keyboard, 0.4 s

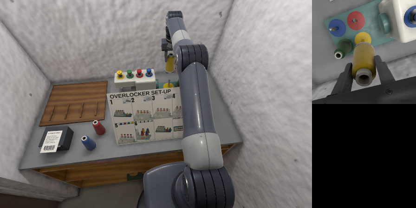R 85 568 732, 0 100 0, -100 0 -7, 42. Base. Head -7 54. Camera 818, 0 81 59, 100 0 0

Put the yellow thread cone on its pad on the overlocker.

> d2 f58 s2 x10
